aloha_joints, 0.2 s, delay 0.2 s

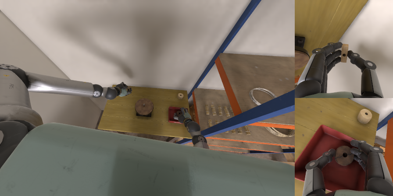R joints -24 7 -2 105 -13 -35 76, 468 -202 35, 69 17 -71, 45 -86 24, 39, tips 0 -31 145, 23 26 146, 0 26 146, -23 32 147. L joints 77 59 -125 113 1 -43 -39, 561 252 155, 70 -12 -71, 64 56 53, 11, tips 0 16 145, 23 -12 146, 0 -12 147, -23 -12 146. Torso joints 900. Base. Camera 119 12 811, 50 8 -86, 16 -99 0
[1.339, 1.028, -2.178, 1.972, 0.016, -0.744, -0.688, 0.09, 0.000, 0.016, 0.145, 0.023, -0.012, 0.146, 0.000, -0.012, 0.147, -0.023, -0.012, 0.146, -0.415, 0.126, -0.028, 1.834, -0.232, -0.607, 1.323, 0.31, 0.000, -0.031, 0.145, 0.023, 0.026, 0.146, 0.000, 0.026, 0.146, -0.023, 0.032, 0.147, 0.900, 0.000, 0.000, 0.000]

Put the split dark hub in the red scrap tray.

[1.339, 1.028, -2.178, 1.973, 0.016, -0.744, -0.688, 0.00, 0.000, 0.004, 0.140, 0.023, -0.006, 0.144, 0.000, -0.005, 0.144, -0.023, -0.006, 0.144, -0.420, 0.127, -0.021, 1.866, -0.246, -0.635, 1.338, 0.34, 0.000, -0.032, 0.145, 0.023, 0.028, 0.146, 0.000, 0.028, 0.146, -0.023, 0.033, 0.147, 0.900, 0.000, 0.000, 0.000]
